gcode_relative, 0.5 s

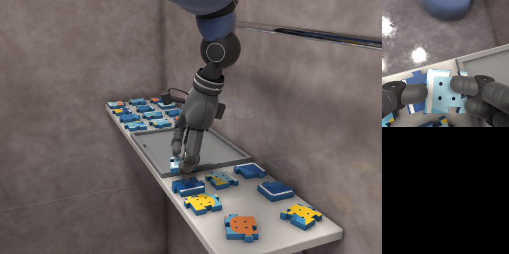R 668 -355 58, -21 25 -95, 32 93 18, 35, tips 0 -33 160, 15 14 157, -15 35 161. Base. Camera 393 -1073 403, 36 87 -33, 92 -38 0

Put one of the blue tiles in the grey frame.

G91 G1 X-5.8 Y63.9 Z3.0 A-6.8 B0.5 C41.8 S20.3
